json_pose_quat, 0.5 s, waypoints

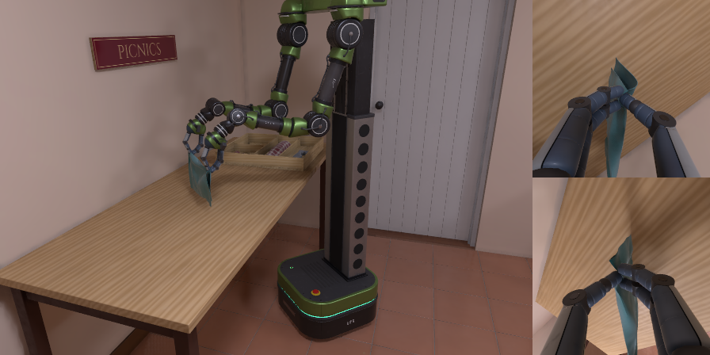R 658 -161 210, 27 0 -96, -96 3 -27, 0, tips 0 -8 144, 12 4 146, -12 4 146. L 656 116 206, 27 0 -96, 96 4 27, 0, tips 0 6 146, 12 -5 147, -12 -5 147. Base. Camera 1088 1643 726, -38 -86 -34, -91 42 -3
{"right": {"position": [0.658, -0.161, 0.210], "rotation": [0.096, -0.688, 0.713, -0.095], "gripper": 0.000, "thumb": [0.000, -0.008, 0.144], "index": [0.012, 0.004, 0.146], "middle": [-0.012, 0.004, 0.146]}, "left": {"position": [0.656, 0.116, 0.206], "rotation": [0.098, 0.688, 0.713, 0.095], "gripper": 0.000, "thumb": [0.000, 0.006, 0.146], "index": [0.012, -0.005, 0.147], "middle": [-0.012, -0.005, 0.147]}, "base": [0.000, 0.000, 0.000]}

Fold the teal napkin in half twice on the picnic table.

{"right": {"position": [0.667, -0.161, 0.210], "rotation": [0.101, -0.688, 0.712, -0.097], "thumb": [0.000, 0.004, 0.138], "index": [0.012, -0.006, 0.141], "middle": [-0.012, -0.007, 0.141]}, "left": {"position": [0.665, 0.117, 0.207], "thumb": [0.000, -0.010, 0.138], "index": [0.012, 0.007, 0.141], "middle": [-0.012, 0.008, 0.141]}}
